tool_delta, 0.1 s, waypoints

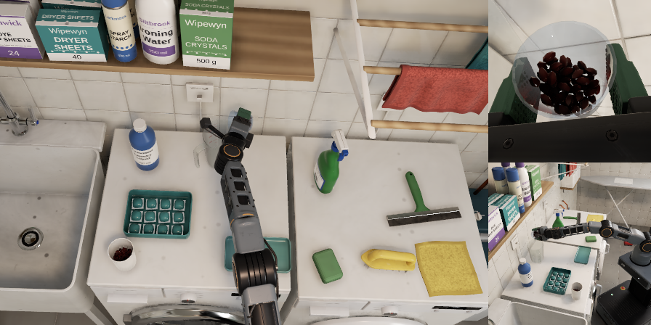R 62 1221 864, 20 32 93, 26 -93 26, 60. Camera 1424, 5 86 51, 100 -6 0

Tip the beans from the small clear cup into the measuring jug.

R502499501499501490497
